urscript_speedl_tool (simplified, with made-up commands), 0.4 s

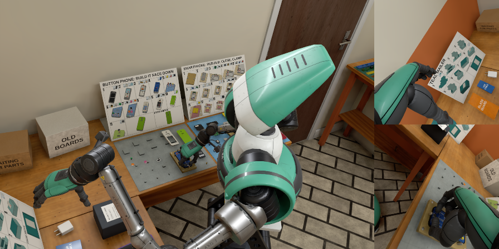R 133 1258 1184, -4 100 2, -90 -2 -43, 4, tips 18 33 106, 19 59 107, 6 45 62, -10 43 56, -22 41 51. L -243 805 600, 0 100 0, 100 0 -9, 96, tips 15 12 123, 21 -106 124, 4 -106 125, -13 -107 122, -28 -104 102. Base. Camera 2098, 7 64 76, 99 -11 0

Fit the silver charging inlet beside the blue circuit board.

right: speedl(in_tool([0.000, 0.001, -0.013, 0.00, 0.00, 0.00]), a=5)
right: rq_move(244)
right: set_thumb([0.000, 0.000, 0.000])
right: set_index([-0.001, 0.005, 0.000])
right: set_middle([0.000, -0.006, 0.023])
right: set_ring([0.001, -0.005, 0.015])
right: set_little([0.001, -0.006, 0.014])
left: speedl(in_tool([0.000, 0.000, 0.000, 0.00, 0.00, 0.00]), a=5)
left: rq_move(0)
left: set_thumb([0.000, 0.000, 0.000])
left: set_index([0.000, 0.000, 0.000])
left: set_middle([0.000, 0.000, 0.000])
left: set_ring([0.000, 0.000, 0.000])
left: set_little([0.000, 0.000, 0.000])
set_base([0.000, 0.000, 0.000])
